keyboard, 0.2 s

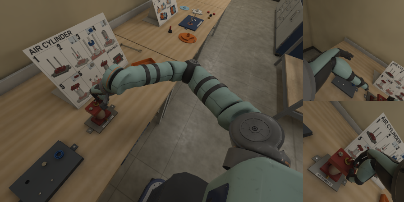R -164 481 331, -1 100 0, -86 0 51, 7, tips 14 27 90, 14 56 92, 5 36 62. L -263 243 4, -7 43 90, 94 -27 20, 81, tips 13 10 103, 18 -89 104, 3 -89 105. Base. Camera 596, 8 81 58, 100 -10 0

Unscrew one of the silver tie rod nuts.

R> a7 r1 w10 x1 L> a2 s3
